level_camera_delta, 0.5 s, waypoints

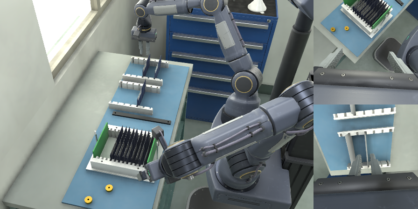R -54 894 1334, 0 100 0, -97 1 23, 20. L 11 786 569, -23 85 48, 90 0 43, 110. Base. Camera 1058, 0 68 73, 100 0 0

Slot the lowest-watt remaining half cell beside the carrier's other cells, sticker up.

R510565554501500500500 L500500500 B500500500
